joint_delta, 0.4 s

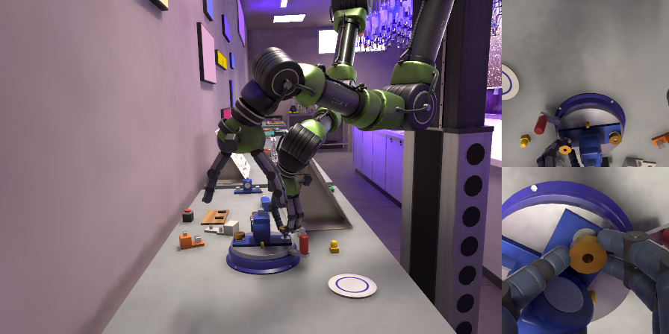R joints -49 25 54 -35 -100 -60, 450 108 85, 0 0 -100, -33 94 0, 20, tips 0 -19 145, 12 17 146, -12 19 147. L joints 16 16 93 28 -80 136, 600 320 233, 0 0 -100, 86 -50 0, 126, tips 0 75 145, 12 -74 147, -12 -74 147. Torso joints 842. Base. Camera 743 989 415, -23 -96 -18, -97 24 -4

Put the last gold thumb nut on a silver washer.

R499505479502513511485t500509498i500493498m500490497 B500500500
